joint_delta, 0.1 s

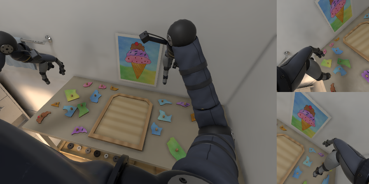R joints 53 25 -26 114 32 -115 36, 548 -179 330, 0 0 -100, 100 0 0, 96, tips 15 -12 123, 24 105 124, 6 106 125, -10 40 66, -21 38 60. L joints 21 51 -1 128 52 -97 24, 465 314 264, -1 0 -100, -99 12 1, 66, tips 15 -6 124, 24 -85 125, 6 -88 125, -10 -40 66, -21 -39 60. Torso joints 757. Base. Camera 62 -170 656, 71 16 -68, 25 -97 4

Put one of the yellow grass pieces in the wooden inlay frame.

Rt500500500i499500500m500500500r500500500l500500500 L449496506430516601380479t500488500i500512500m500512500r500500500l501500500 B500500500
